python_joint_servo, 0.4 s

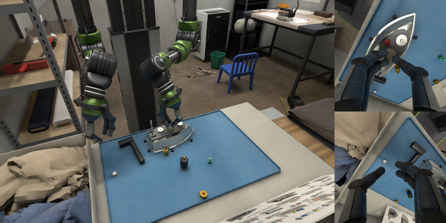R joints -3 -12 120 -29 -80 -135, 427 -259 963, 0 -1 -100, -71 71 -1, 22, tips 0 -20 146, 12 19 147, -12 19 147. L joints -47 -5 102 -39 -89 -102, 379 -1 895, 0 -1 -100, 84 54 0, 6, tips 0 12 145, 12 -13 146, -12 -9 147. Torso joints 749. Base. Camera 975 -220 1419, -76 26 -59, 36 93 -4
right.servo_j([-0.051, -0.209, 2.095, -0.514, -1.397, -2.350])
right.gripper.move(0.022)
right.move_thumb(0.000, -0.020, 0.146)
right.move_index(0.012, 0.019, 0.147)
right.move_middle(-0.012, 0.019, 0.147)
left.servo_j([-0.825, -0.083, 1.778, -0.682, -1.551, -1.782])
left.gripper.move(0.006)
left.move_thumb(0.000, 0.012, 0.145)
left.move_index(0.012, -0.013, 0.146)
left.move_middle(-0.012, -0.009, 0.147)
torso.move(0.749)
base.move(0.000, 0.000, 0.000)

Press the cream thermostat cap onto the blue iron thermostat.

right.move_middle(-0.012, 0.018, 0.147)
left.servo_j([-0.827, -0.082, 1.790, -0.686, -1.563, -1.789])
left.gripper.move(0.001)
left.move_thumb(0.000, 0.002, 0.141)
left.move_index(0.012, -0.005, 0.144)
left.move_middle(-0.012, 0.000, 0.144)
